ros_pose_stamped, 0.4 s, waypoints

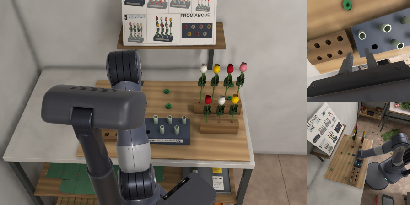R 381 -237 930, 0 0 -100, -71 -71 0, 34. Base. Camera -423 293 2014, 54 -43 -72, -66 -75 -5
pose: {position: {x: 0.3809, y: -0.2373, z: 0.9305}, orientation: {x: 0.924, y: -0.382, z: 0.000, w: 0.002}}
gripper: {position: 0.0337}
base: {forward: 0.0000, left: 0.0000, turn_left: 0.000}

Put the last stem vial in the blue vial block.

pose: {position: {x: 0.5085, y: -0.1495, z: 0.9289}, orientation: {x: 0.924, y: -0.383, z: 0.000, w: 0.000}}
